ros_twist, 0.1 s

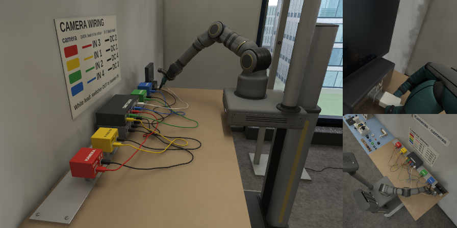R 552 -367 37, 51 -2 -86, 5 -100 5, 8, tips 13 25 104, 13 52 105, 5 37 52. Base. Camera 291 1075 495, 12 -91 -41, -99 -13 1

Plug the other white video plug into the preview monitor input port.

twist: {linear: {x: 0.000, y: 0.000, z: 0.000}, angular: {x: 0.00, y: 0.00, z: 0.00}}
gripper: {position: 0.000}
thumb: {thumb_x: 0.000, thumb_y: 0.000, thumb_z: 0.000}
index: {index_x: 0.000, index_y: 0.000, index_z: 0.000}
middle: {middle_x: 0.000, middle_y: 0.000, middle_z: 0.000}
cmd_vel: {linear: {x: 0.000, y: 0.000}, angular: {z: 0.00}}
